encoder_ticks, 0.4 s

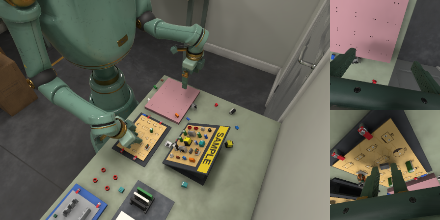R joints -9 6 6 100 64 -96 -43, 334 -215 833, 21 44 -87, -91 42 0, 23. L joints 12 -6 -14 96 47 -135 64, 389 134 897, 0 0 -100, 0 100 0, 110. Torso joints 472. Base. Camera 650 -555 1585, -30 54 -79, 86 51 1
1947,2122,2114,3191,2777,959,1558,23,2181,1981,1891,3139,2583,509,2778,110,472,0,0,2048

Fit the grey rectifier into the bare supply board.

1929,2134,2186,3120,2968,1021,1385,23,2181,1980,1892,3140,2584,506,2778,110,471,0,0,2048
